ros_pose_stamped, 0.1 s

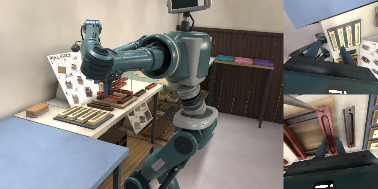R 424 50 64, 0 0 -100, -14 99 0, 30. L 290 330 225, 0 0 -100, 93 -37 0, 66. Base. Camera -401 1114 493, 47 -83 -30, -86 -51 6
right_pose: {position: {x: 0.4238, y: 0.0500, z: 0.0642}, orientation: {x: 0.072, y: -0.997, z: 0.001, w: 0.001}}
right_gripper: {position: 0.0297}
left_pose: {position: {x: 0.2901, y: 0.3299, z: 0.2249}, orientation: {x: 0.827, y: 0.562, z: 0.000, w: 0.000}}
left_gripper: {position: 0.0658}
base: {forward: 0.0000, left: 0.0000, turn_left: 0.000}

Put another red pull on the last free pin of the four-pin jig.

right_pose: {position: {x: 0.4246, y: 0.0504, z: 0.0532}, orientation: {x: 0.072, y: -0.997, z: -0.001, w: -0.003}}
right_gripper: {position: 0.0447}
left_pose: {position: {x: 0.2903, y: 0.3301, z: 0.2244}, orientation: {x: 0.827, y: 0.562, z: 0.000, w: 0.000}}
base: {forward: 0.0000, left: 0.0001, turn_left: 0.000}
